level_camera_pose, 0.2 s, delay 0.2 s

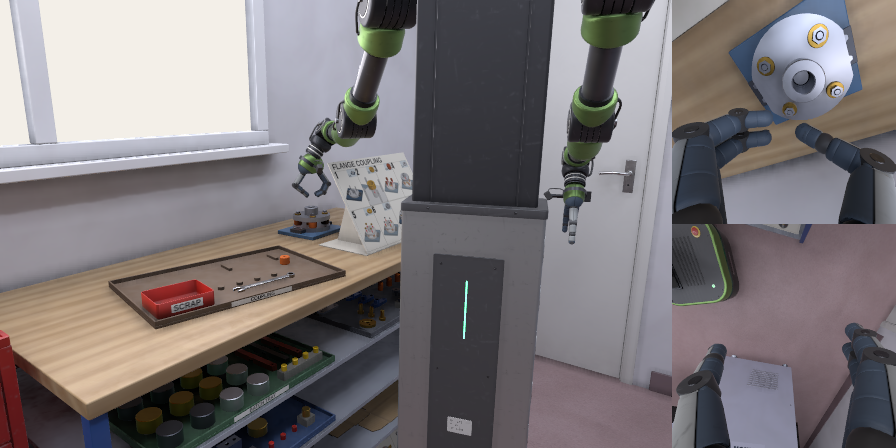R 715 392 1509, 0 100 0, 36 0 93, 126, tips 0 -75 146, 12 74 147, -12 74 147. L -87 317 1768, 2 100 7, -94 4 -35, 22, tips 0 20 129, 12 -19 130, -12 -19 131. Base. Camera 436, 0 23 97, 100 1 0
R679598627500600500536500593126t500500500i500500500m500500500 L478579692502600507406504465022t500500500i500500500m500500500 B500500500

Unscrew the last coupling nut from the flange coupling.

L476580694503600507401504489022t500501500
